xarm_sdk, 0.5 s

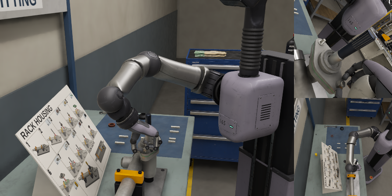R 441 29 137, 0 0 -100, -97 23 0, 11, tips 14 23 90, 14 56 91, 6 36 62, -9 34 55. Base. Camera 782 759 572, -41 -86 -31, -90 43 -1
arm.set_servo_cartesian([440.9, 29.0, 137.0, -180.0, 0.1, -103.1])
arm.set_gripper_position(116)
arm.move_thumb(13.9, 22.6, 90.0)
arm.move_index(14.4, 56.1, 91.3)
arm.move_middle(5.6, 36.2, 62.0)
arm.move_ring(-8.8, 34.1, 55.0)
base.move(0.0, 0.0, 0.0)

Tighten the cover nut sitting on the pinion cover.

arm.set_servo_cartesian([439.7, 29.4, 137.1, -180.2, 0.1, -86.5])
arm.set_gripper_position(115)
arm.move_thumb(14.2, 22.3, 90.6)
arm.move_index(14.8, 56.3, 91.0)
arm.move_middle(5.7, 36.3, 61.6)
arm.move_ring(-8.8, 34.0, 55.1)
base.move(0.0, 0.1, 0.0)
